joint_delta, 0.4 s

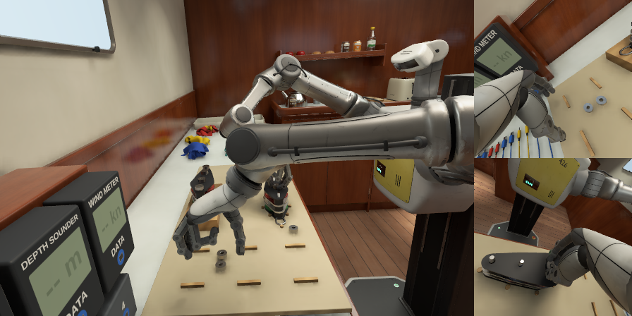R joints 120 32 -122 83 -10 75 60, 500 43 915, 0 -2 -100, -92 40 -1, 12, tips 16 36 134, 26 64 134, 7 65 134, -11 47 60. L joints 109 84 -108 92 -85 49 -149, 662 371 935, 0 -1 -100, -100 0 0, 84, tips 10 -1 134, 25 -101 136, 7 -102 135, -11 -44 71. Torso joints 529. Base. Camera 592 818 1269, 3 -95 -32, -100 -1 -6

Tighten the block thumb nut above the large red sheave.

R559616435723605104815488t501514496i498494498m500495498r500499500 L498501500500500498499499t500500500i500500500m500500500r500500500 T501 B500500500
